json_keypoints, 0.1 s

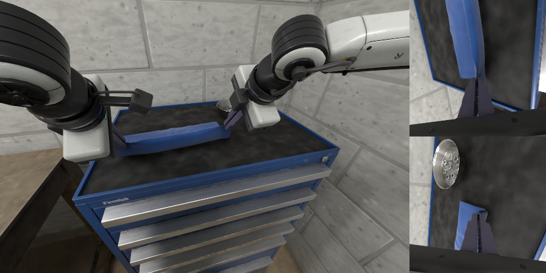R 519 -188 1026, 64 5 -77, -77 -5 -64, 4. L 496 104 1026, 64 5 -77, -77 -5 -64, 4. Camera 156 -22 1242, 81 -20 -55, -25 -97 0
{"right": {"points": [442.7, -193.9, 1118.2, 528.0, -187.7, 1033.2, 510.0, -189.0, 1018.2]}, "left": {"points": [419.5, 98.7, 1118.2, 486.9, 103.6, 1018.3, 505.0, 104.8, 1033.4]}}

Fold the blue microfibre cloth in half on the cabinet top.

{"right": {"points": [410.3, -195.7, 1087.6, 500.2, -189.4, 1007.7, 484.3, -190.5, 992.7]}, "left": {"points": [387.1, 96.9, 1087.6, 461.1, 102.0, 992.7, 477.3, 103.2, 1007.9]}}
